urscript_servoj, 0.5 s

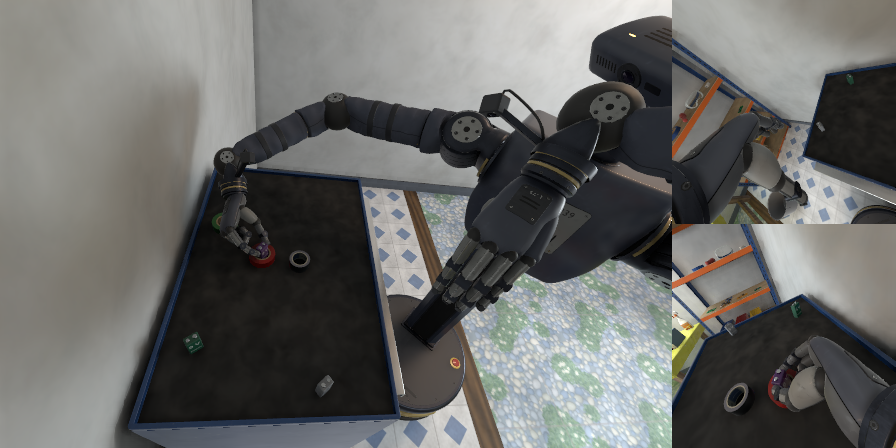R joints 50 76 -66 65 154 -68 -29, 494 -439 42, -21 80 -56, 97 22 -5, 11, tips 15 28 124, 16 64 125, 7 45 62, -10 43 56, -22 42 51. L joints 136 8 -96 100 -82 84 -89, 435 -73 319, 0 0 -100, -100 0 0, 96, tips 15 12 123, 21 -106 124, 4 -106 125, -13 -107 122, -28 -104 102. Torso joints 756. Camera 766 -86 632, -58 -35 -73, -66 74 17
servoj([0.8722, 1.3240, -1.1533, 1.1300, 2.6800, -1.1884, -0.5022]) # right
rq_move(225) # right
set_thumb([0.015, 0.028, 0.124]) # right
set_index([0.016, 0.064, 0.125]) # right
set_middle([0.007, 0.045, 0.062]) # right
set_ring([-0.010, 0.043, 0.056]) # right
set_little([-0.022, 0.042, 0.051]) # right
servoj([2.3708, 0.1413, -1.6791, 1.7482, -1.4349, 1.4596, -1.5493]) # left
rq_move(0) # left
set_thumb([0.015, 0.012, 0.123]) # left
set_index([0.021, -0.106, 0.124]) # left
set_middle([0.004, -0.106, 0.125]) # left
set_ring([-0.013, -0.107, 0.122]) # left
set_little([-0.028, -0.104, 0.102]) # left
set_torso([0.756])

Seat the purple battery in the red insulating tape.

servoj([0.8316, 1.3245, -1.1399, 1.1240, 2.7369, -1.1791, -0.5744]) # right
rq_move(255) # right
set_thumb([0.016, 0.033, 0.123]) # right
set_index([0.016, 0.059, 0.124]) # right
set_middle([0.007, 0.044, 0.063]) # right
set_ring([-0.010, 0.042, 0.056]) # right
